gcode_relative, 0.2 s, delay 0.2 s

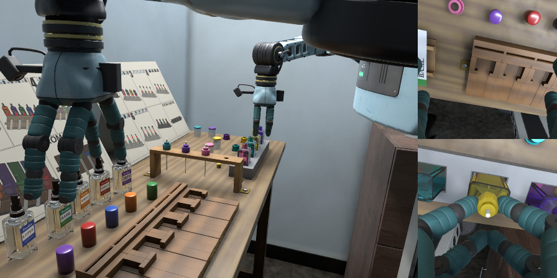R 298 -293 85, 0 0 -100, -2 -100 0, 13, tips 19 -14 130, 19 15 130, -19 5 130, -19 -5 130. L 538 284 165, 0 0 -100, 0 -100 0, 112, tips 19 66 131, 19 -66 131, -19 -66 131, -19 66 131. Base. Camera 349 613 301, 11 -96 -27, -99 -13 4

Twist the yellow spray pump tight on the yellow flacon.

T1 G91 G1 X0.8 Y2.2 Z-0.1 A0.0 B0.0 C-6.0 S0.0
